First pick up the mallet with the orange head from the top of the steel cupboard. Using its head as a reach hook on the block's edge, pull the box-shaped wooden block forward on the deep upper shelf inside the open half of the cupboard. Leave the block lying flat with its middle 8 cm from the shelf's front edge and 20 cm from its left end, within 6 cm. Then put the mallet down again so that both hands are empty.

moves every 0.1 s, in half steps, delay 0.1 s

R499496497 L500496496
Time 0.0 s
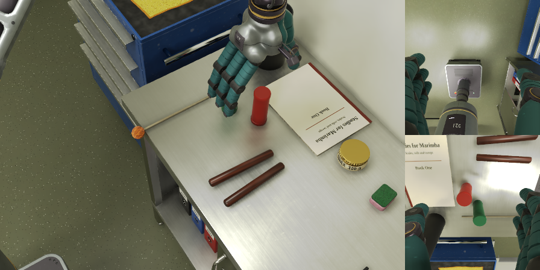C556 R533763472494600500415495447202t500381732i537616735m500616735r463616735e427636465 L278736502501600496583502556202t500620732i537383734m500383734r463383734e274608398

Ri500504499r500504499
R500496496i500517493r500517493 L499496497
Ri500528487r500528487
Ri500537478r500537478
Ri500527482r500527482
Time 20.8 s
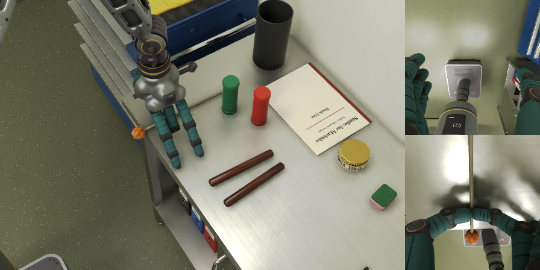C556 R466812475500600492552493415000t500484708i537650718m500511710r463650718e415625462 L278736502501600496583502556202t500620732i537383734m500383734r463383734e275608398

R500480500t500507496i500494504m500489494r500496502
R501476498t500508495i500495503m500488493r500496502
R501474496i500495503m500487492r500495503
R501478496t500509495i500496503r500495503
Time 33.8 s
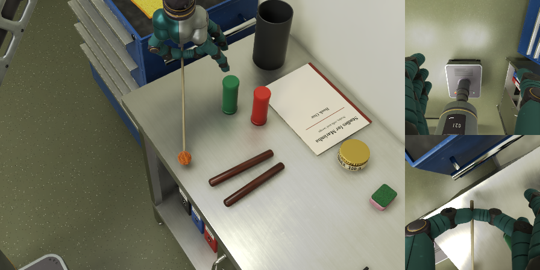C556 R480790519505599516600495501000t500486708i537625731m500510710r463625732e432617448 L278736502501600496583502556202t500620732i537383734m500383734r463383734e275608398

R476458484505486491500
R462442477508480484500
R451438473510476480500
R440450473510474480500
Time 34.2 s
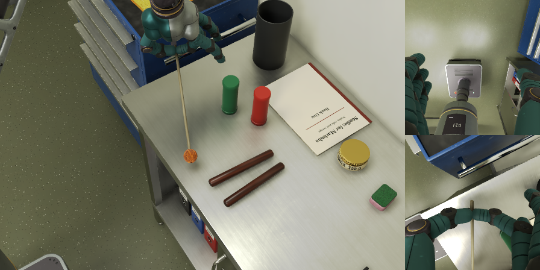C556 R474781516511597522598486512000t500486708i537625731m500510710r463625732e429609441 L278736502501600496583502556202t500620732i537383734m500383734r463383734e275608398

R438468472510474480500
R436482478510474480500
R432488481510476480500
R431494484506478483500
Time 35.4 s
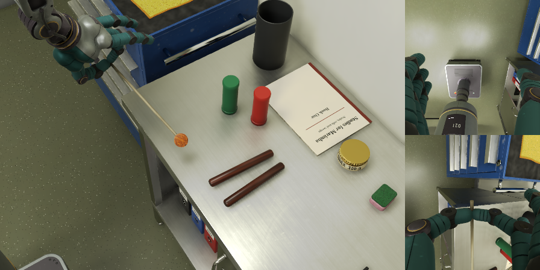C556 R426784507535585539568448552000t500486708i537625731m500510710r463625732e405599439 L278736502501600496583502556202t500620732i537383734m500383734r463383734e275608399

R421562472490496492500
R425568467492496493500
R430574465493494495500
R434578466494494498500
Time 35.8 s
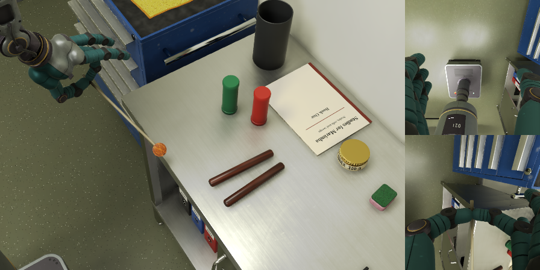C556 R411797502540585535564447556000t500486708i537625731m500510710r463625732e387609455 L278736502501600496583501556202t500620732i537383734m500383734r463383734e275608398

R441584464496494499500
R450588462497494501500
R463588458501492503500
R471586457503492503500
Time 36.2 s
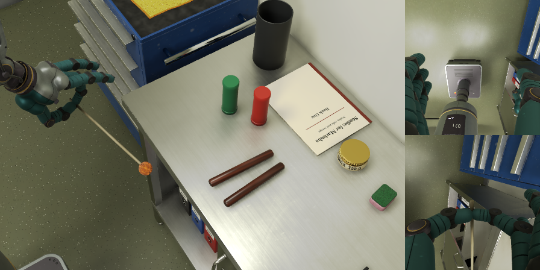C556 R398818493541585535560447560000t500486708i537625731m500510710r463625732e375628471 L278736502501600496583501556202t500620732i537383734m500383734r463383734e275608398

R481588454503490503500
R493592452505490504500
R510592450507488505500
R528586449509488504500
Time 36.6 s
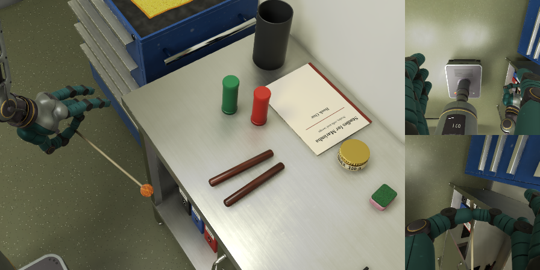C556 R394839484538583540556445562000t500486708i537625731m500510711r463625732e371654484 L278736502501600497583501556202t500620732i537383734m500383734r463383734e275608398

R542576441511486504500e551656530
R546568430514486503500e550666519
R553554424516486504500
R562540421518486503500
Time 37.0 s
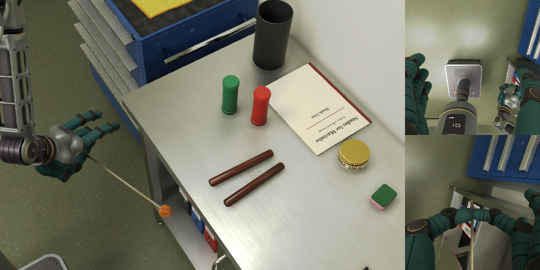C556 R401854473533580549551441562000t500486708i537625731m500510711r463625732e379687491 L278736502501600496583501556202t500620732i537383734m500383734r463383734e275608398

R575528428521484502500
R587522439523484500500
R584512453520486499500
R569504466515490499500
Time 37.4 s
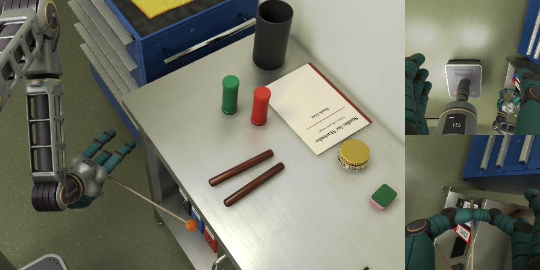C556 R418862458525572565544432559000t500486708i537625731m500510711r463625732e391722487 L278736502501600496583501556202t500620732i537383734m500383734r463383734e275608398

R542500480510494497500
R518498492505498498500 L497498497
hold
R503496499500504496500
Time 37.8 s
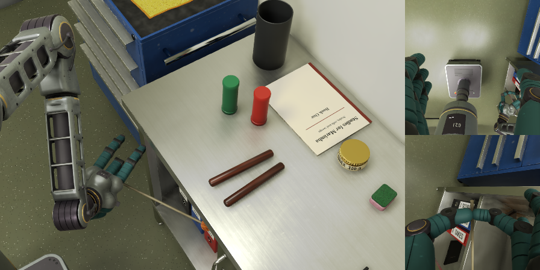C556 R425862455521568571542429556000t500486708i537625731m500510711r463625732e399735483 L278736502501600496583502556202t500620732i537383734m500383734r463383734e275609398

hold
hold
hold
R499502497493498497500 L500496496
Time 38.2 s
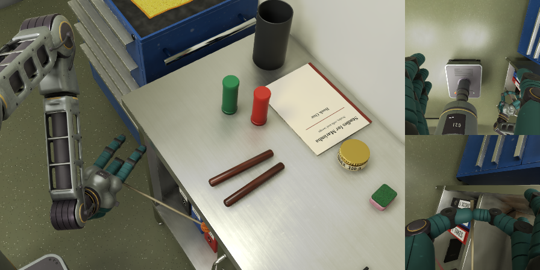C556 R426862455523568570541428556000t500486708i537625731m500510711r463625732e399734483 L278736502501600496583502556202t500620732i537383734m500383734r463383734e275609398

R499508497484496496500
R499514497476494495500e458446520
R502520494468492494500e444432523
R503522493464490495500
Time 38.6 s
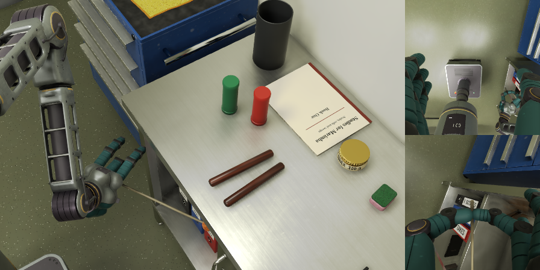C556 R426866454522575562537435566000t500486708i537625731m500510711r463625732e394729485 L278736502501600496583502556202t500620732i537383734m500383734r463383734e275608398

R504520489462490494500
R509514486462490492500
R510512485462490492500
R513512483462490494500
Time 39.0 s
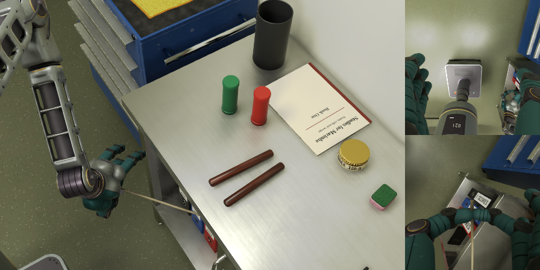C556 R427872451521588543529453583000t500486708i537625731m500510711r463625732e385716489 L278736502501600496583502556202t500620732i537383734m500383734r463383734e275608399

R514512486464488495500
R516508485464486495500
R518508481464484495500
R519506484465484495500
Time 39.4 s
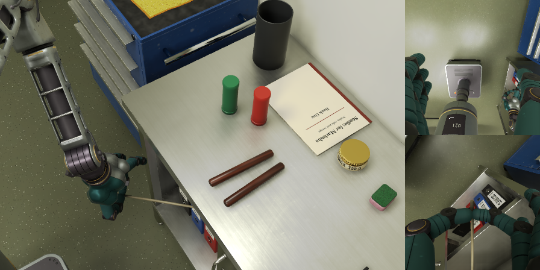C556 R430876446520596521518475595000t500486708i537625731m500511711r463625732e380705490 L278736502501600496583502556202t500620732i537383734m500383734r463383734e275608399

R521504484465484495500
R522502487467482496500
R522500487468480494500
R522498487470478495500
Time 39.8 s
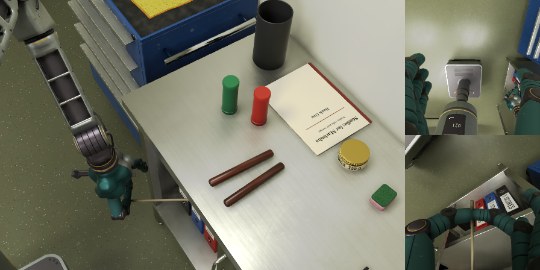C556 R435878442520598500504499600000t500486708i537625731m500511711r463625732e380698491 L278736502501600496583502556202t500620732i537383734m500383734r463383734e275608398

R521496489472478496500
R523494490472478494500
R523492490472478494500
R523490491472478494500
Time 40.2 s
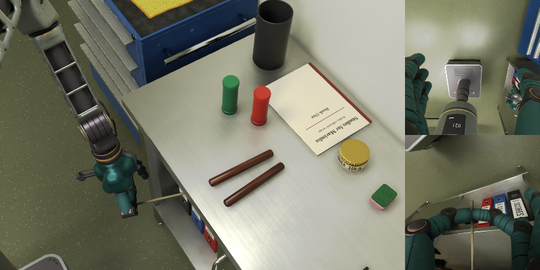C556 R440877438525595483487521597000t500486708i537625731m500511711r463625732e383695491 L278736502501600496583502556202t500620732i537383734m500383734r463383734e275608398

R523490491473476492500
R521488491473476492500
R518486492475476493500
R517484494476478491500
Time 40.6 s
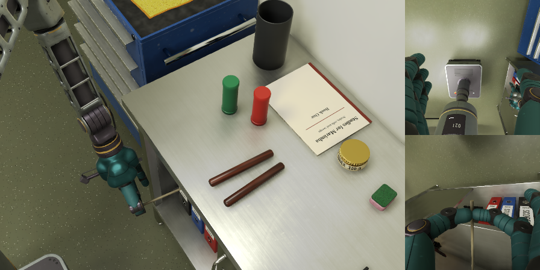C556 R446875436533589469472541587000t500486708i537625731m500511711r463625732e388693491 L278736502501600496583502556202t500620732i537383734m500383734r463383734e275608398

R516484491476478491500e496516500
R514482492475476488500e489524500
R514482492475476488500e478532500
R513480494475478488500
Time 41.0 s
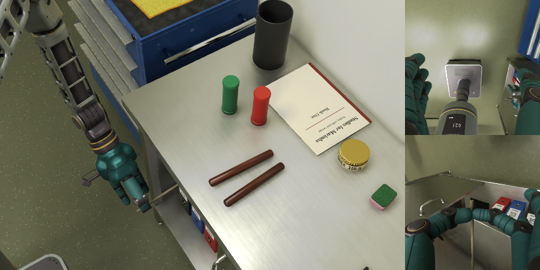C556 R450871434545579459461559571000t500486708i537625731m500511711r463625732e388696491 L278736502501600496583502556202t500620732i537383734m500383734r463383734e275608398

R514484492475478488500
R517482494475478486500
R519482495475478486500
R520482497475476486500
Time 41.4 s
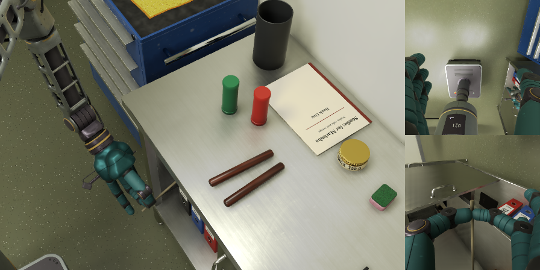C556 R454867433558566453457575550000t500486708i537625731m500511711r463625732e383702491 L278736502501600496583502556202t500620732i537383734m500383734r463383734e275608398

R522482498476476484500
R522482498477478483500
R523482500477478483500
R523484500477478483500
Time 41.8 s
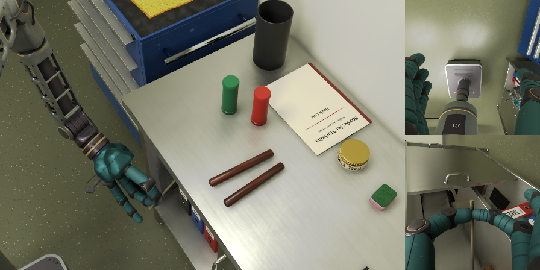C556 R460863433572550452458587528000t500486708i537625731m500511711r463625732e375713489 L278736502501600496583502556202t500620732i537383734m500383734r463383734e275608398

R523486500477478483500
R522484500477476483500
R522484500477476481500t500512493i500499501m500479486r500499500
R523486502477476481500
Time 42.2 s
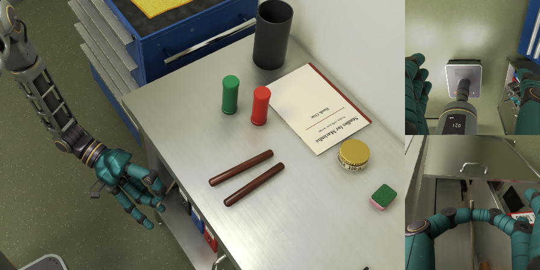C556 R466859434585532457467594504000t500486708i537625731m500511711r463625732e367726486 L278736502501600496583502556202t500620732i537383734m500383734r463383734e275608398

R523488502479478481500
R517490500482482485500
R509492499487486489500
R504494500
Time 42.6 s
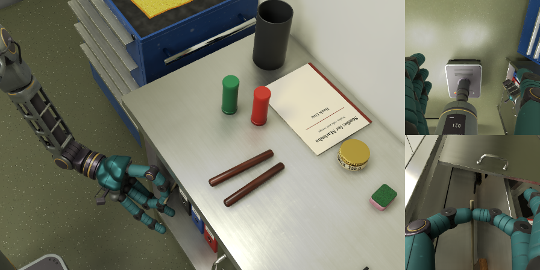C556 R470856435593515465479597486000t500486708i537624732m500511711r463624732e361740480 L278736502501600496583502556202t500620732i537383734m500383734r463383734e275608398

hold
hold
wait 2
R499494497 L499500497
Re503502503 L499504497e499514508
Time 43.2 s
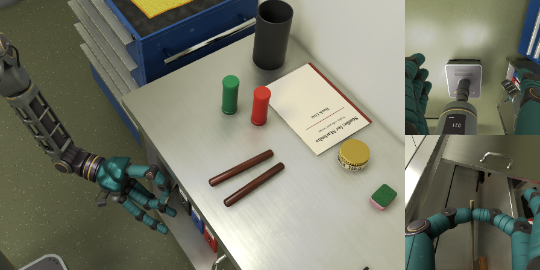C556 R471856436594513467481597484000t500486708i537624732m500511711r463624732e359743478 L278736502501600496583502556202t500620732i537383734m500383734r463383734e275608398

Re502504505 L500510496e498520506
R501496496501500498500e498508506 L500514496e500524506
R501494498e496508505 L500516496e500526506
Re495506507 L499518497e500530506
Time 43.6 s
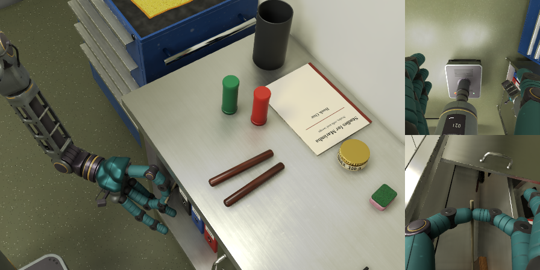C556 R471856436594513468481597484000t500486708i537624732m500511711r463624732e358743479 L278739502501600496583502556202t500620732i537383734m500383734r463383734e275610399

Re495506507 L499522497e500534506
Re495506509 L499526497e500536506
Re495506509 L500528496e500538506
Re495508509 L500532496e500542504
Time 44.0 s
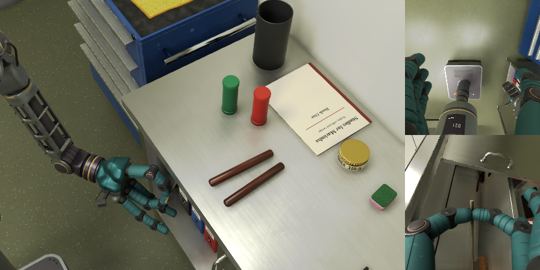C556 R471856436594513468481597484000t500486708i537624732m500511711r463624732e357743481 L278744502501600496583502556202t500620732i537383734m500383734r463383734e275616399

Re495508509 L500534496e502546505
Re495508509 L499536497e502548507
Re495508509 L499536497e500548506
Re495510509 L500540496e500548506
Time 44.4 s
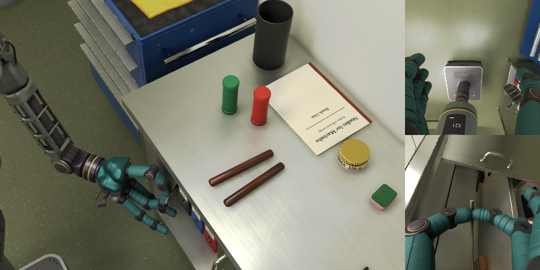C556 R471856436594514468481597484000t500486708i537624732m500511711r463624732e355744483 L278752502501600496583502556202t500620732i537383734m500383734r463383734e275625399

Re495510507 L500542496e500548506
Re495510507 L499542497e499548508
Re496510505 L499540497e499548508
Re496510505 L499542497e500548506
